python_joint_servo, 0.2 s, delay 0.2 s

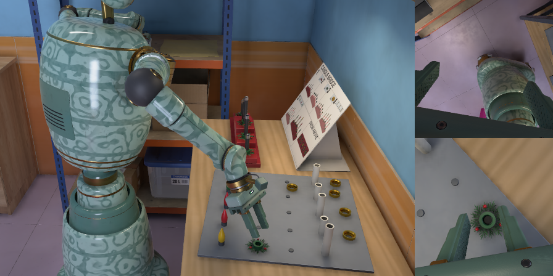R joints 81 142 -119 111 59 -38 -89, 30 -705 73, 6 -49 -87, -99 -12 0, 38. L joints 105 64 -94 129 126 -108 99, 398 262 183, 0 0 -100, 0 -100 0, 110. Torso joints 269. Base. Camera -768 -1257 849, 65 60 -47, 69 -72 1
right.servo_j([1.407, 2.470, -2.070, 1.930, 1.029, -0.666, -1.554])
right.gripper.move(0.038)
left.servo_j([1.827, 1.116, -1.639, 2.244, 2.195, -1.880, 1.728])
left.gripper.move(0.110)
torso.move(0.269)
base.move(0.000, 0.000, 0.000)

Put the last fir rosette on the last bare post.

right.servo_j([1.424, 2.415, -2.147, 1.893, 0.916, -0.622, -1.454])
